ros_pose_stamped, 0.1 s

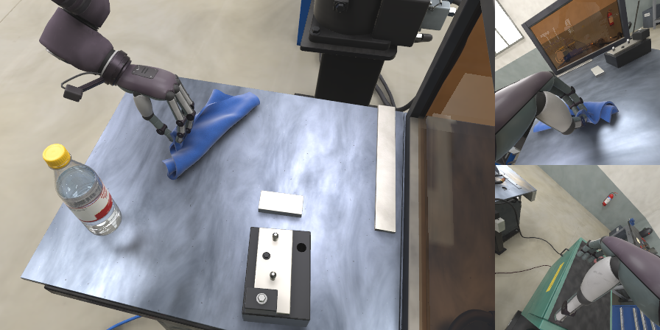R 474 -326 465, 0 0 -100, 100 0 0, 114, tips 15 -24 137, 21 109 141, 4 109 141, -13 110 136, -28 111 118. L 259 670 49, 33 -17 -93, -94 -13 -31, 0, tips 14 -31 140, 21 -46 142, 4 -45 142, -13 -42 136, -27 -45 121. Camera 518 250 639, -15 54 -83, 97 23 -2
right_pose: {position: {x: 0.4742, y: -0.3260, z: 0.4652}, orientation: {x: -0.707, y: -0.707, z: 0.001, w: 0.000}}
right_gripper: {position: 0.1142}
right_thumb: {thumb_x: 0.0150, thumb_y: -0.0243, thumb_z: 0.1374}
right_index: {index_x: 0.0211, index_y: 0.1092, index_z: 0.1406}
right_middle: {middle_x: 0.0039, middle_y: 0.1095, middle_z: 0.1405}
right_ring: {ring_x: -0.0126, ring_y: 0.1100, ring_z: 0.1359}
right_little: {little_x: -0.0281, little_y: 0.1111, little_z: 0.1182}
left_pose: {position: {x: 0.2595, y: 0.6697, z: 0.0491}, orientation: {x: -0.730, y: 0.657, z: -0.184, w: 0.046}}
left_gripper: {position: 0.0003}
left_thumb: {thumb_x: 0.0139, thumb_y: -0.0306, thumb_z: 0.1399}
left_index: {index_x: 0.0211, index_y: -0.0464, index_z: 0.1417}
left_middle: {middle_x: 0.0041, middle_y: -0.0453, middle_z: 0.1418}
left_ring: {ring_x: -0.0130, ring_y: -0.0422, ring_z: 0.1356}
left_little: {little_x: -0.0274, little_y: -0.0448, little_z: 0.1211}

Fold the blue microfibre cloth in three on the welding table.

right_pose: {position: {x: 0.4740, y: -0.3261, z: 0.4653}, orientation: {x: -0.707, y: -0.707, z: 0.000, w: 0.000}}
left_pose: {position: {x: 0.2595, y: 0.6469, z: 0.0489}, orientation: {x: -0.724, y: 0.658, z: -0.205, w: 0.027}}
left_gripper: {position: 0.0000}
left_thumb: {thumb_x: 0.0163, thumb_y: -0.0489, thumb_z: 0.1344}
left_index: {index_x: 0.0194, index_y: -0.0353, index_z: 0.1364}
left_middle: {middle_x: 0.0046, middle_y: -0.0388, middle_z: 0.1383}
left_ring: {ring_x: -0.0129, ring_y: -0.0421, ring_z: 0.1355}
